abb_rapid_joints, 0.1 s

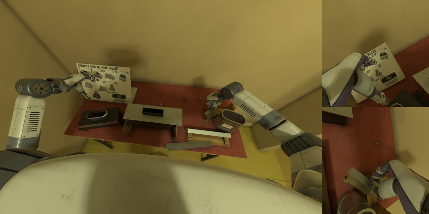R joints 42 47 -56 89 51 -67 -11, 558 -298 152, -11 -38 -92, 71 62 -34, 6, tips 15 36 124, 25 57 126, 6 58 125, -10 43 56, -22 41 51. L joints -13 45 32 117 64 -66 1, 469 435 332, 24 -19 -95, -97 3 -25, 96, tips 15 12 123, 21 -106 124, 4 -106 125, -13 -107 122, -28 -104 102. Torso joints 800. Base. Camera 119 8 777, 53 7 -85, 13 -99 0
T_ROB_R: MoveAbsJ [42.1,46.6,-56.0,89.0,51.0,-67.1,-11.1], vmax, fine, tool0;
T_ROB_R: g_MoveTo 6.5;
T_ROB_R: Set_thumb [15.2,36.0,124.2];
T_ROB_R: Set_index [24.7,57.1,125.7];
T_ROB_R: Set_middle [6.3,57.8,125.1];
T_ROB_R: Set_ring [-9.8,42.6,56.0];
T_ROB_R: Set_little [-21.8,41.3,50.8];
T_ROB_L: MoveAbsJ [-13.2,45.2,31.6,117.3,64.3,-66.2,0.6], vmax, fine, tool0;
T_ROB_L: g_MoveTo 96.0;
T_ROB_L: Set_thumb [15.1,12.0,123.1];
T_ROB_L: Set_index [21.1,-105.6,124.2];
T_ROB_L: Set_middle [4.0,-106.2,125.3];
T_ROB_L: Set_ring [-12.5,-106.9,121.5];
T_ROB_L: Set_little [-28.1,-104.4,102.2];
Set_torso [799.9];
Set_base [0.0,0.0,0.0];

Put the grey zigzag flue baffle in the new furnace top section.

T_ROB_R: MoveAbsJ [37.9,51.9,-52.0,98.9,48.2,-63.3,-0.6], vmax, fine, tool0;
T_ROB_R: g_MoveTo 0.0;
T_ROB_R: Set_thumb [17.6,60.4,113.6];
T_ROB_R: Set_index [21.3,42.4,119.7];
T_ROB_R: Set_middle [5.5,46.3,119.5];
T_ROB_R: Set_ring [-9.9,43.5,55.6];
T_ROB_R: Set_little [-21.2,40.8,51.1];
T_ROB_L: Set_thumb [15.0,12.0,123.1];
